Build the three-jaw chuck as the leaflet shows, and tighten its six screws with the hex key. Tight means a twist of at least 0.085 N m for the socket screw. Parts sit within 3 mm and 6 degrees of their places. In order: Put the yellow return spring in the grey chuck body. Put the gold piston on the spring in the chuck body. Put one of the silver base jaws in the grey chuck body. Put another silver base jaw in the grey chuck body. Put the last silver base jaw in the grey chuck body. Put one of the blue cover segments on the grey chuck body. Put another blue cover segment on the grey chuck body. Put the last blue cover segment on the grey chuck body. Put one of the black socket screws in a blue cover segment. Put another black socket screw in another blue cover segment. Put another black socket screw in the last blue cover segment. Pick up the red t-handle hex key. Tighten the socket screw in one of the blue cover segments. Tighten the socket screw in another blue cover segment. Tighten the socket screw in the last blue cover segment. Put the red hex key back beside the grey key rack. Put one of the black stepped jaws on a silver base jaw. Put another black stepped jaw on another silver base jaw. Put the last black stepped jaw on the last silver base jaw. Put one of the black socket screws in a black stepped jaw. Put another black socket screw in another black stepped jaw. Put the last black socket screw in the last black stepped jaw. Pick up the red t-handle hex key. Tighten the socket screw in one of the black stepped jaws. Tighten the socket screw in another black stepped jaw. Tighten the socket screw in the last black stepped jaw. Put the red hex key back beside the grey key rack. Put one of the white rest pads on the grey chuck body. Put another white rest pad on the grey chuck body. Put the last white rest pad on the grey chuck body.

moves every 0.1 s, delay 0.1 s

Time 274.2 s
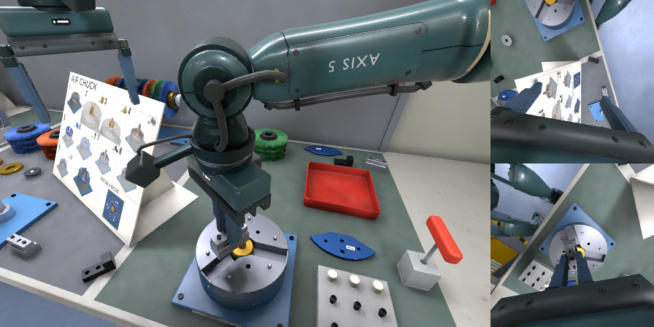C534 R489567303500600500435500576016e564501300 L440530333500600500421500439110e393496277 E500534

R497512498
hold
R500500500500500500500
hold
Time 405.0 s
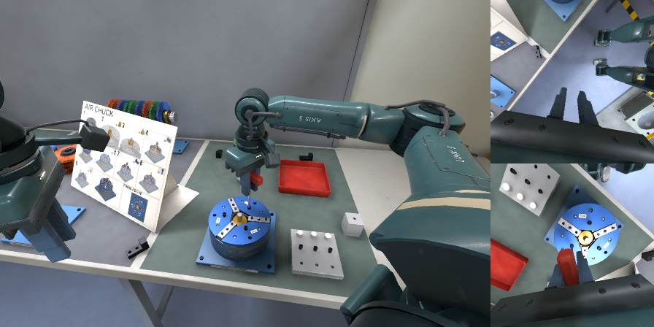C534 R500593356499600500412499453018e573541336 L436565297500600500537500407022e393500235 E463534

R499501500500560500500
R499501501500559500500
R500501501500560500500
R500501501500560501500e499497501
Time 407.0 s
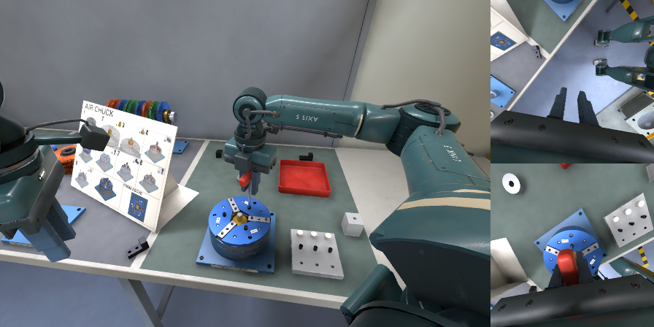C534 R500593356501600498582498443018e572541337 L436565297500600500537500407022e393500235 E463534

R500501500499556500500
R500500500499536500500
R500498500500514500500
R500496500
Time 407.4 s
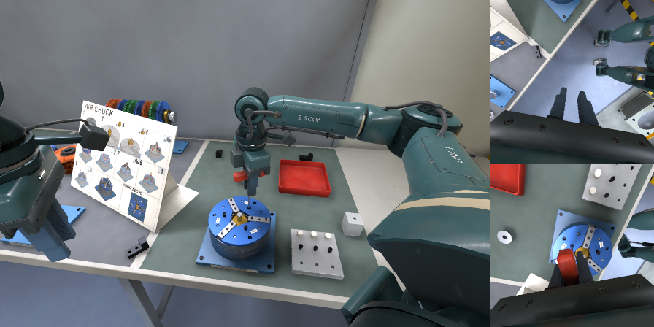C534 R500593356499600498532498405018e573542336 L436565297500600500537500407022e393500235 E463534

R500495500500496500500
R500497500500476500500e499495501
R500499500500454500500
R500500501500442500500
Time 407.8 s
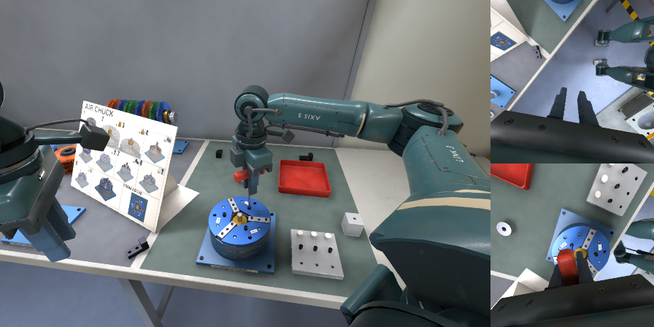C534 R500592356500600498561498421018e573541337 L436565297500600500537500407022e393500235 E463534

R500500500500439500500
R500500501500439500500
R499499501500439500500
R499500500500439500500e499499501
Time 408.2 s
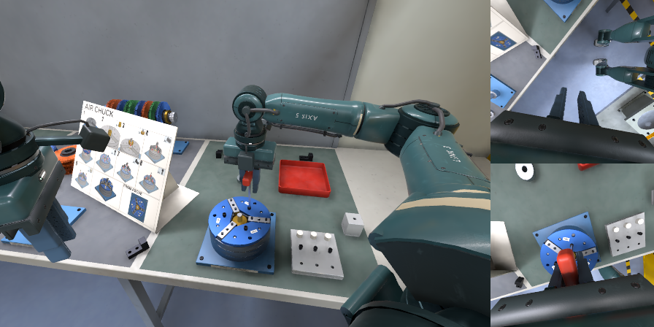C534 R500592357502600497599498485018e572541337 L436565297500600500537500407022e393500235 E463534

R500500500500439500500
R500500500500440501500
R499500500500440501500
R499500500500439500500e500497501
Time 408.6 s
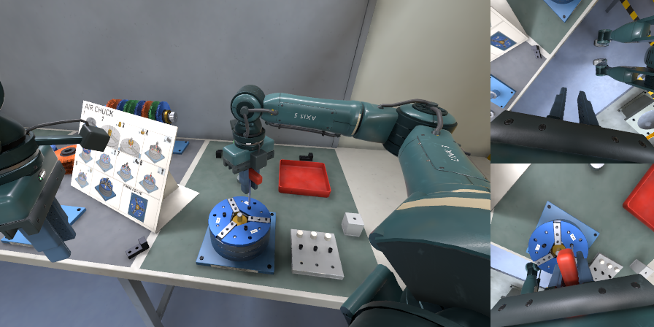C534 R500592357503600499566499575018e571541337 L436565297500600500537500407022e393500235 E463534

R499500499500439500500
R500499499500439500500
R500500500500440500500
R500500500500439500500
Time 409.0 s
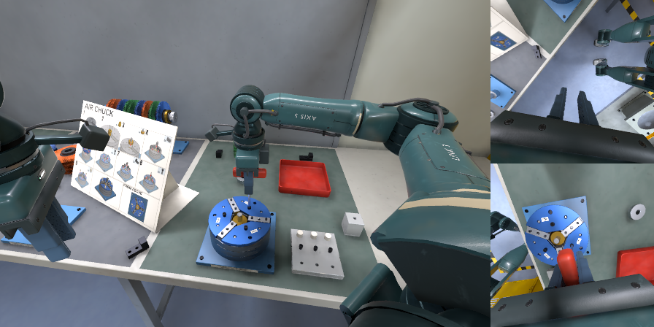C534 R500592356503600501484500599018e571541337 L436565297500600500537500407022e393500235 E463534

R500500500500440500500
R500500499500439500500e503498499
R500500499500440500500
R500500500500439500500
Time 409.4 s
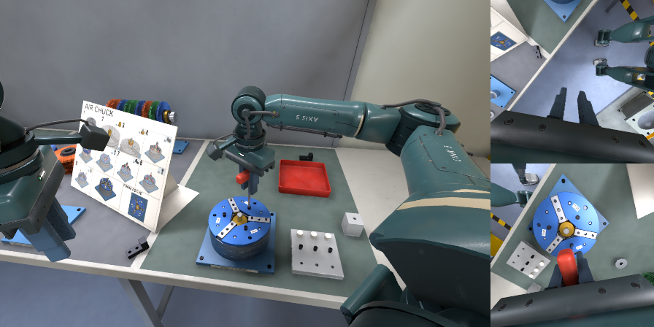C534 R500592356501600502420500560018e572541337 L436565297500600500537500407022e393500235 E463534

R501500500499440500500
R501499500499440500500
R501500500500439500500e502497500
R500500499500439500500
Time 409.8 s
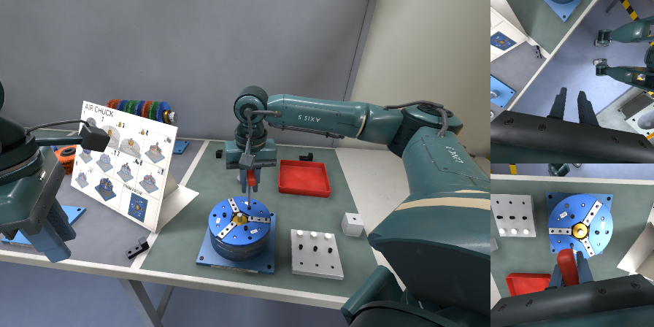C534 R500592356500600500403500478018e573541336 L436565297500600500537500407022e393500235 E463534

R500500499500442500500
R500502500500463500500
R501503500500486500500
R500503500
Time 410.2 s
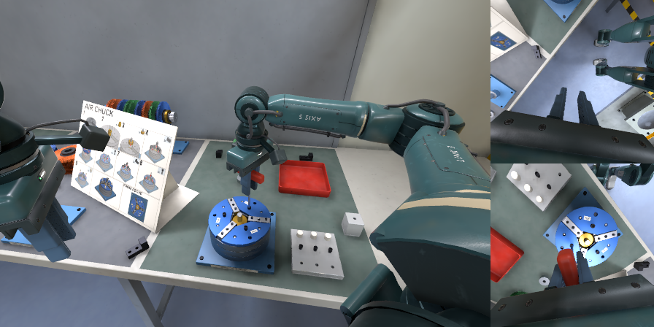C534 R500592356499600500437499423018e573541336 L436565297500600500537500407022e393500235 E463534

R500504500
hold
hold
hold
R500502500500523500500
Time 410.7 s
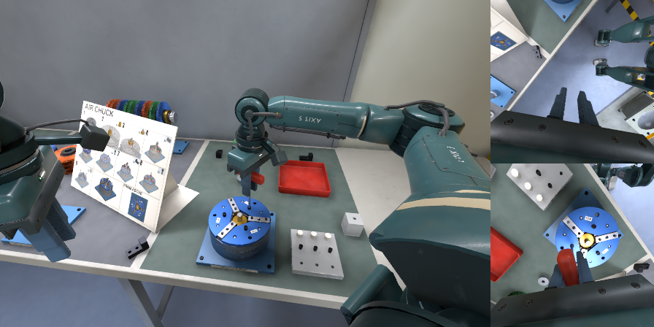C534 R500593356499600500437499422018e573541336 L436565297500600500537500407022e393500235 E463534

R499502500500546500500
R499502500500557500500
R499502500500558500500
R499501500500558500500e499498501
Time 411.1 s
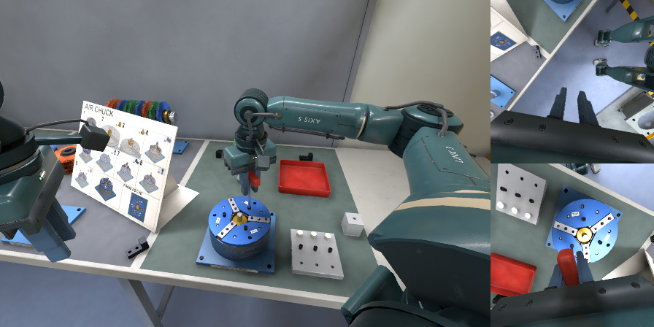C534 R500593356500600501403500474018e573542337 L436565297500600500537500407022e393500235 E463534

R499501500500559501500
R500501501500559501500
R500501501500558500500
R499501501500558500500
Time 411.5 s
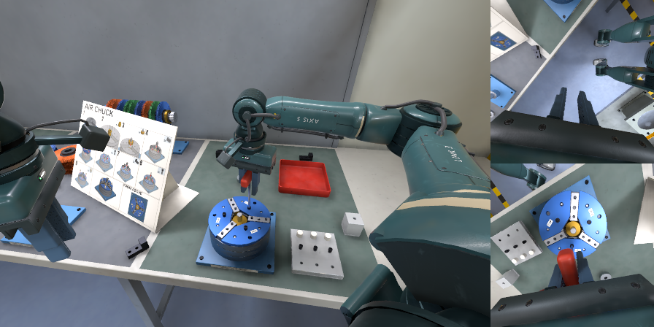C534 R500593356501600501416500555018e572541337 L436565297500600500537500407022e393500235 E463534

R500501501501558500500
R500501501501558500500e499497501
R500501501500557500500
R500501501500558500500
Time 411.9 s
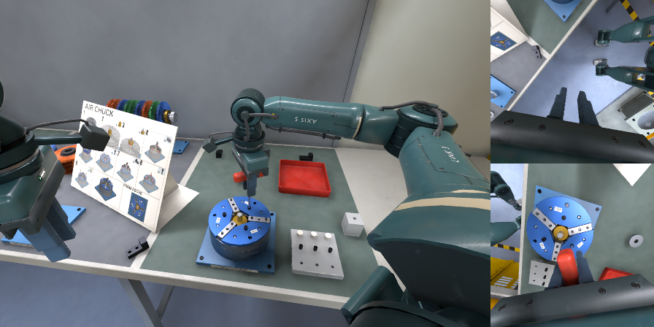C534 R500593356502600501475500597018e571541337 L436565297500600500537500407022e393500235 E463534

R500501501501558500500
R500501501501558500500
R501501501501559500500
R501501501500557500500
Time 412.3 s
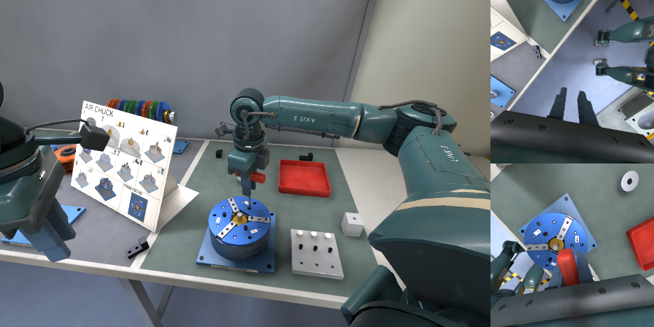C534 R500593357503600499556499583018e571542337 L436565297500600500537500407022e393500235 E463534

R501501501500557500500e500498500
R501501500500558499500
R501501500501555499500
R501501500501542499500
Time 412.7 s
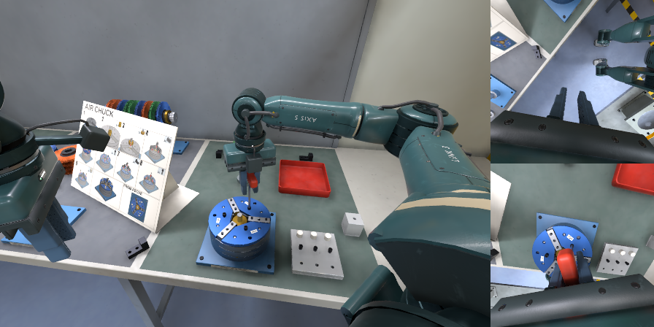C534 R500593357502600497599499514018e572542337 L436565297500600500537500407022e393500235 E463534

R501501500500528499500
R501501500500521500500
R501501500500519500500
R501501500500519499500
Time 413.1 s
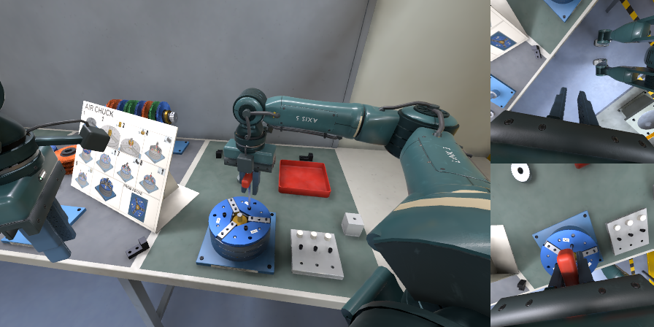C534 R500593356500600498593499463018e572542337 L436565297500600500537500407022e393500235 E463534

R500501500500519499500
R500501500500519499500
R501501500500519500500
R501501500500518500500
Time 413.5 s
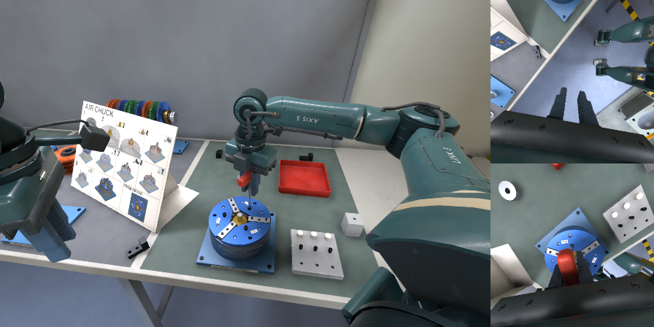C534 R500593356501600498581498441018e572542337 L436565297500600500537500407022e393500235 E463534

R501501500500519499500e501497500
R500501500500519499500
R500501500500519499500
R500501500500519500500
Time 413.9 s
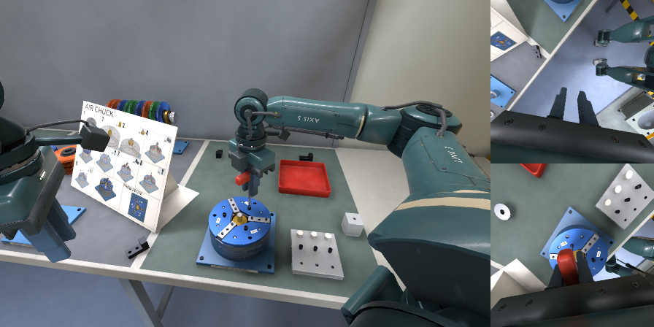C534 R500593356500600498562498421018e573541337 L436565297500600500537500407022e393500235 E463534

R501501500500519500500
R500501500500518500500
R500501500500519499500
R500501500499519499500
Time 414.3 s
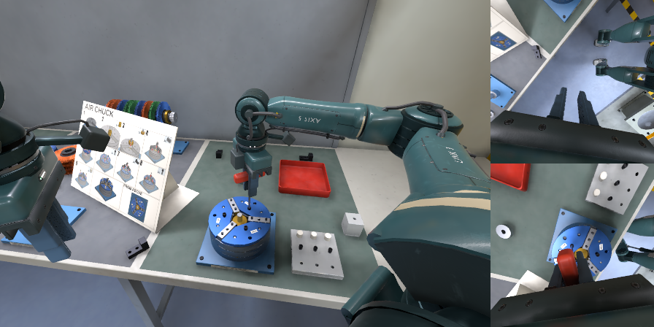C534 R500593356499600498535499406018e573542337 L436565297500600500537500407022e393500235 E463534

R500501500499519500500
R500501499500519500500
R500501499500518500500
R500501499500511500500
